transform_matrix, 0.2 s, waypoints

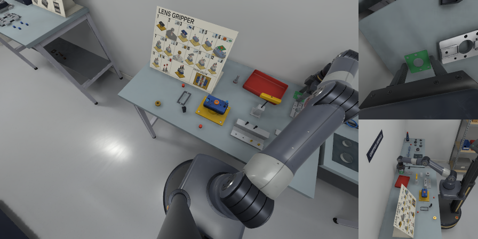R 711 -175 12, 0 0 -100, -100 7 0, 60. Base. Head 30 64. Camera -5 184 611, 38 22 -90, 50 -87 0
matrix: -0.074 -0.997 -0.003 0.711 -0.997 0.074 0.000 -0.175 0.000 0.003 -1.000 0.012; gripper: 0.060
base: 0.000 0.000 0.000
head: 0.525 1.118

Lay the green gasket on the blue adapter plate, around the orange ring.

matrix: -0.074 -0.997 -0.003 0.711 -0.997 0.074 -0.001 -0.176 0.001 0.003 -1.000 0.011; gripper: 0.057
head: 0.523 1.117
